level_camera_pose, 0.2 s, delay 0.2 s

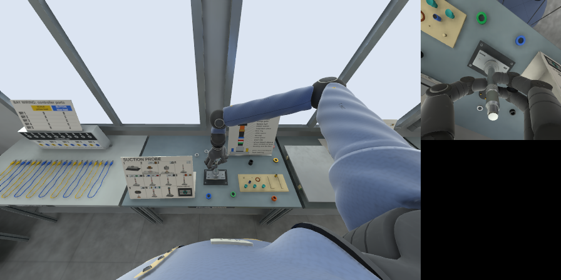R 37 775 477, 0 100 0, -89 0 -46, 8, tips 0 -17 158, 15 12 159, -15 14 160. Base. Head -9 48. Camera 946, 0 75 66, 100 0 0
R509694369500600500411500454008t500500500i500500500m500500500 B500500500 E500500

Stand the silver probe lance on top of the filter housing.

R509693369499600500406499533000t500505498i500496498m500492496
